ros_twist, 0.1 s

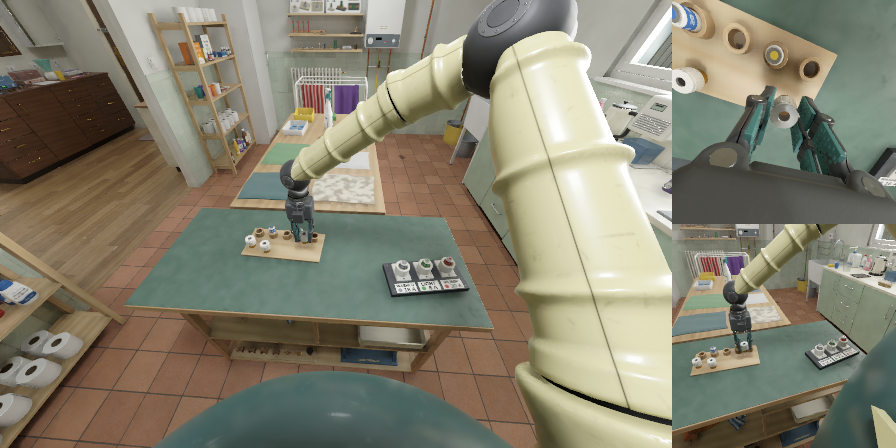R 672 151 92, 0 0 -100, 1 -100 0, 32. Camera 133 6 644, 73 5 -68, 6 -100 0

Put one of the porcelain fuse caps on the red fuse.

twist: {linear: {x: -0.012, y: -0.082, z: 0.125}, angular: {x: 0.00, y: -0.01, z: 0.58}}
gripper: {position: 0.029}
